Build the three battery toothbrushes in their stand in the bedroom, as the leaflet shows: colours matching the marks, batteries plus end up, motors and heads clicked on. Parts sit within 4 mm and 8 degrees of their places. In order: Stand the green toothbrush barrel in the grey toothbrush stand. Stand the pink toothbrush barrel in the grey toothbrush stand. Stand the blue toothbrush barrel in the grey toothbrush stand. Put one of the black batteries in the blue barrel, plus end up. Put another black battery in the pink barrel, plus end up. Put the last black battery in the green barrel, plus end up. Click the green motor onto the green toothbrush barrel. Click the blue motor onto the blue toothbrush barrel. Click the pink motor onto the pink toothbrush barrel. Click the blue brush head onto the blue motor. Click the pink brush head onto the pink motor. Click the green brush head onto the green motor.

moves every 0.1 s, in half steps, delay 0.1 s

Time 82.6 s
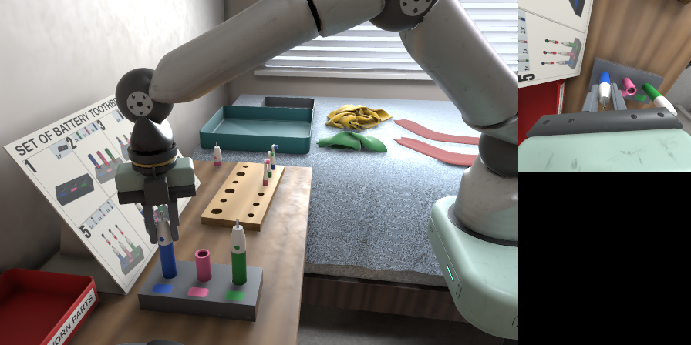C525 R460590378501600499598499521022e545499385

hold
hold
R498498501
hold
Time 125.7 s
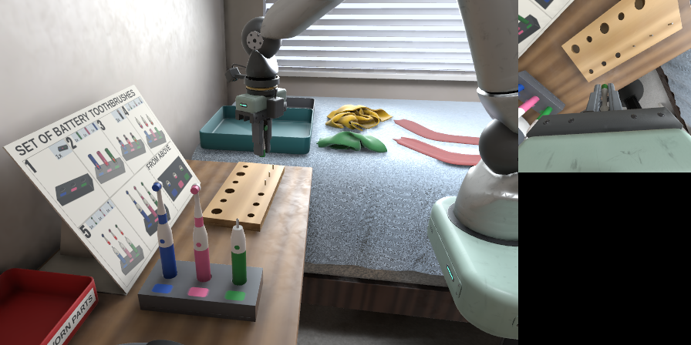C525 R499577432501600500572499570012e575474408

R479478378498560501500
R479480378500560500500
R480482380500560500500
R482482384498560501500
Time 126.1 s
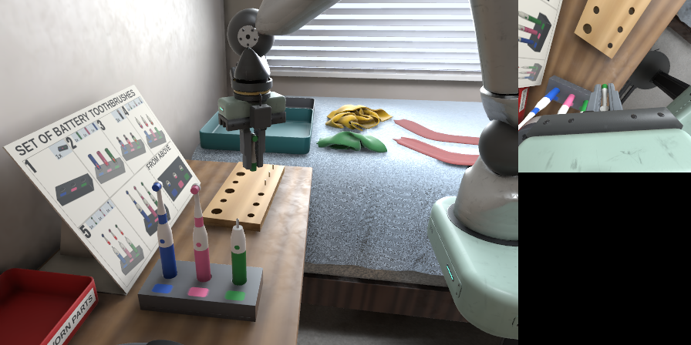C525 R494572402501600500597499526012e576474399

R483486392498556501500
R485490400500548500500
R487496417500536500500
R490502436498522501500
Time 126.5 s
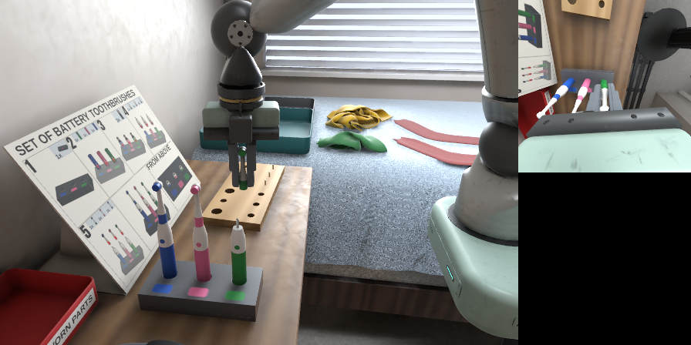C525 R492570382501600500600499492012e574476391

R493512459498510501500
R495518476
R497516490
R499514498
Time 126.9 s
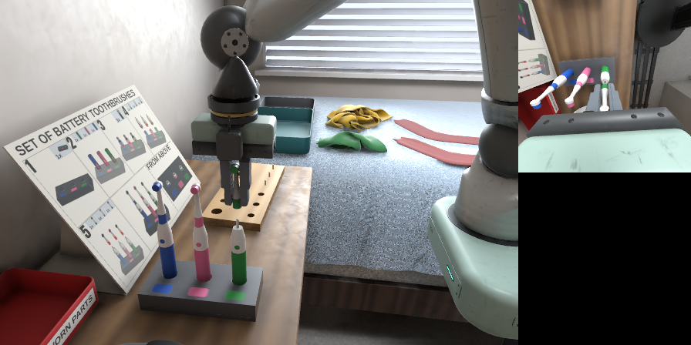C525 R490573374500600499599500485012e572477388

R500510500
R500506500
hold
hold
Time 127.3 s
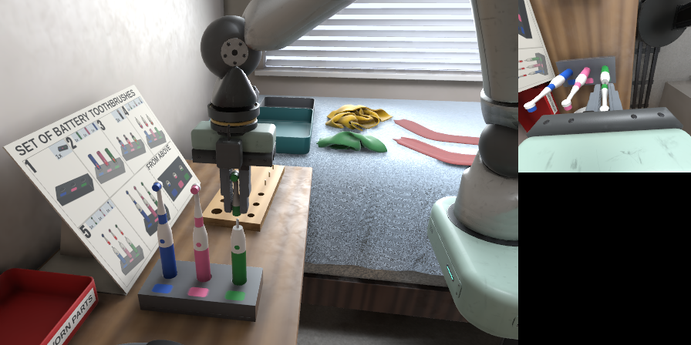C525 R490574373500600499599500485012e572478388

hold
R502504499
R502508499
R502510499
R500512500
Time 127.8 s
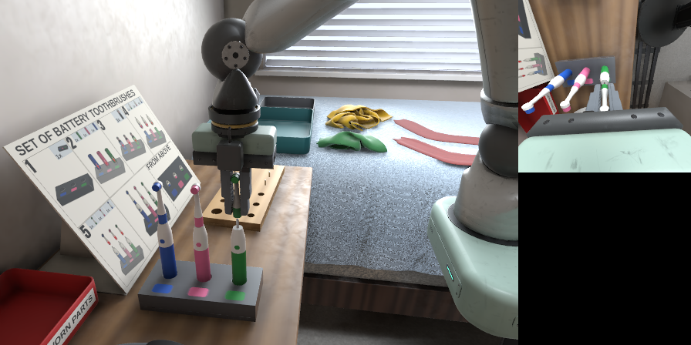C525 R490575373500600499599500485012e571478388

R499516498
R499518498
R500518500
R500518500
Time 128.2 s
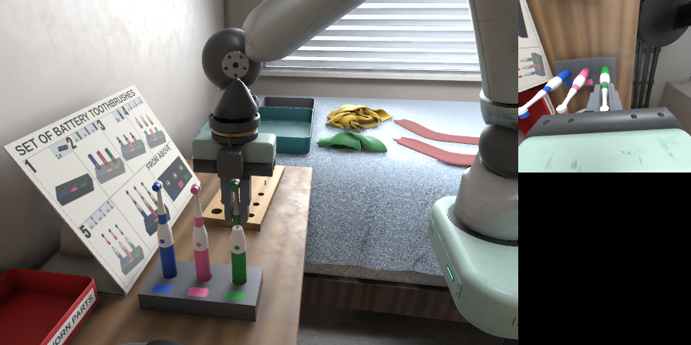C525 R490578373500600499599500485012e570479387

R500518500
R500518500
hold
hold
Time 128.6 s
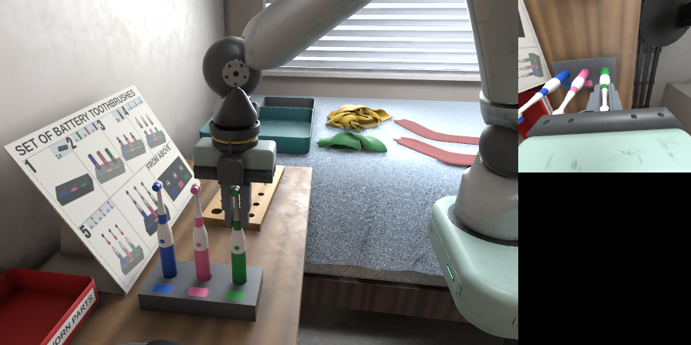C525 R490580373500600499599500485012e570479387

R500506500
R500500500
R502496499
R500494500
R500492500
hold
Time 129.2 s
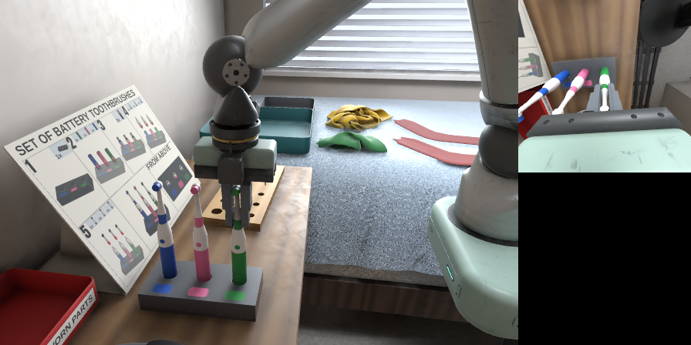C525 R490579373500600499599500485012e570479387

hold
hold
R500502500
R500504500
hold
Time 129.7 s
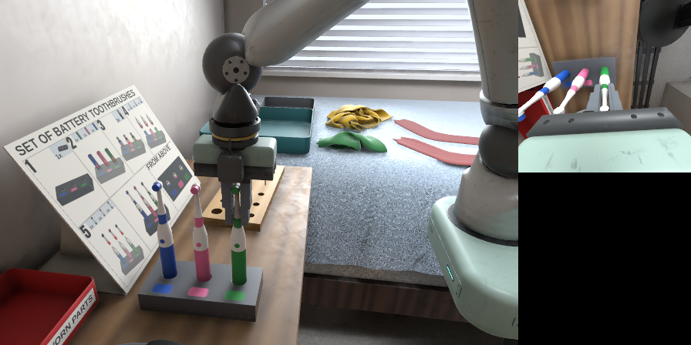C525 R491579373500600499599500485012e570479387

R500502500500500500523
hold
hold
hold
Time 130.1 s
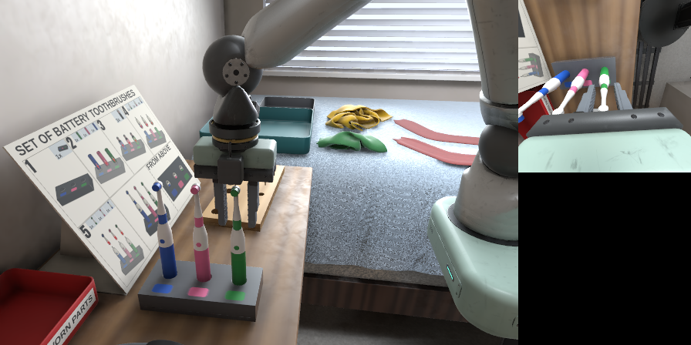C525 R491580373500600499599500485035e570479387

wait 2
R498490501
R498478501
R500462500
R502448499
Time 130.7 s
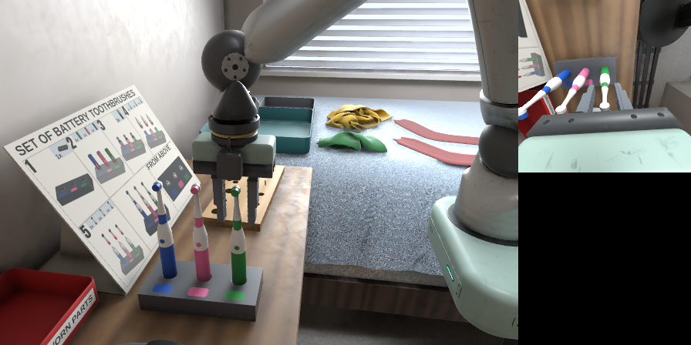C525 R490576373500600499599500485035e572478388

R502428499
R504416500
R522418504
R541430511500500500534
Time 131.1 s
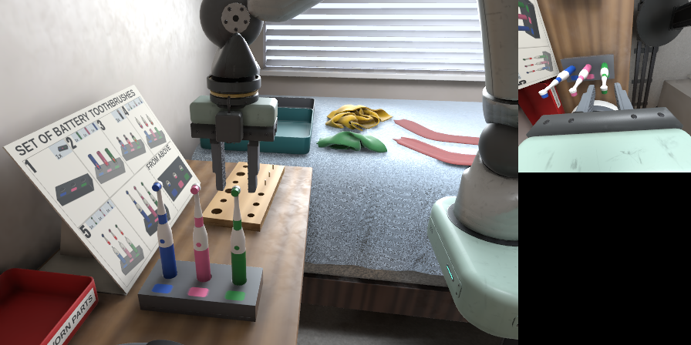C525 R493558373500600499599500485035e578474391

R554452513
R556476514
R545490513
R531496509
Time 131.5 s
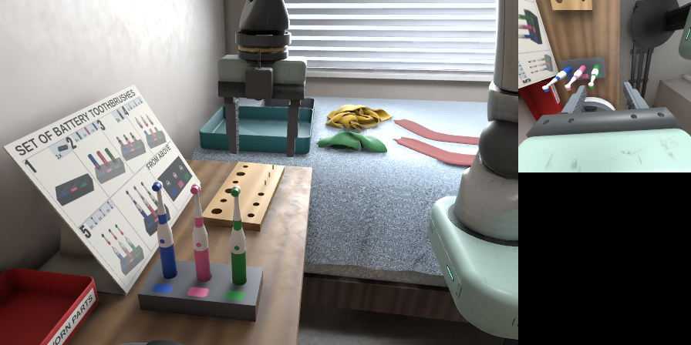C525 R504551377499600499599500485069e590469397

R521500505
R515502504
R508500503
hold
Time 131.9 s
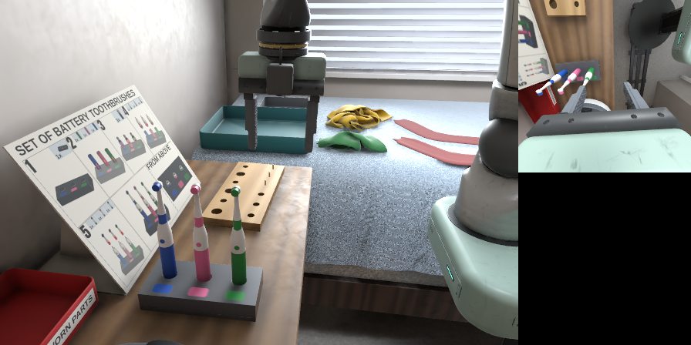C525 R507551378500600499599500485069e593469398

hold
hold
hold
hold
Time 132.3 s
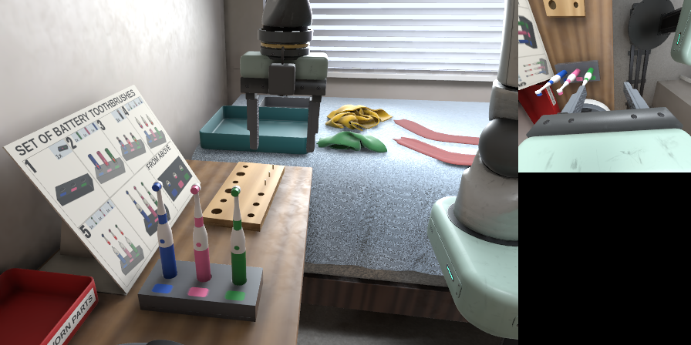C525 R507551378500600499599500485069e593469398

hold
hold
hold
hold
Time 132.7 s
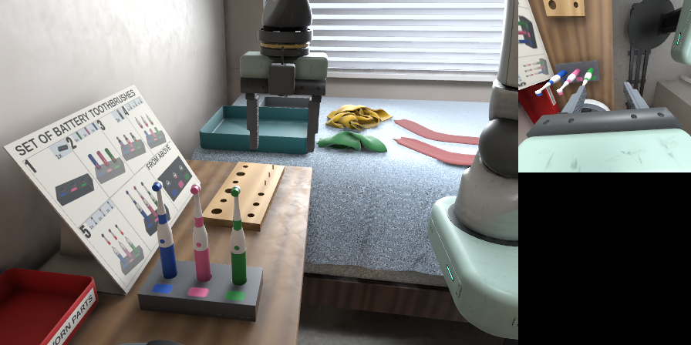C525 R507551378500600499599500485069e593469398

done
